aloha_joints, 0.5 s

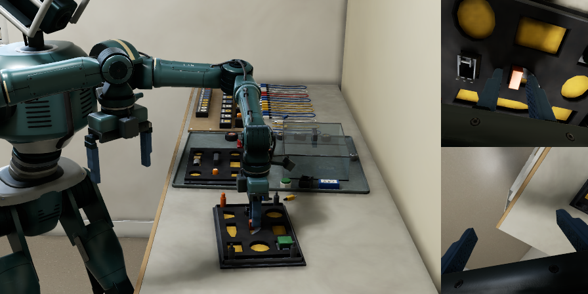R joints 111 22 -92 87 -71 97 -114, 465 -64 269, 0 0 -100, 0 100 0, 110. L joints 87 51 -100 90 88 -77 -89, 498 291 41, 0 0 -100, 79 -61 0, 33. Torso joints 356. Base. Camera 1444 -708 772, -68 63 -37, 68 73 0
[1.514, 0.897, -1.749, 1.568, 1.534, -1.350, -1.550, 0.30, 1.932, 0.387, -1.603, 1.519, -1.241, 1.690, -1.994, 1.00, 0.356, 0.000, 0.000, 0.000]

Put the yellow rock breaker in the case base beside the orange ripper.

[1.597, 1.080, -1.739, 1.717, 1.558, -1.426, -1.036, 0.30, 1.932, 0.387, -1.603, 1.519, -1.241, 1.690, -1.995, 1.00, 0.356, 0.000, 0.000, 0.000]
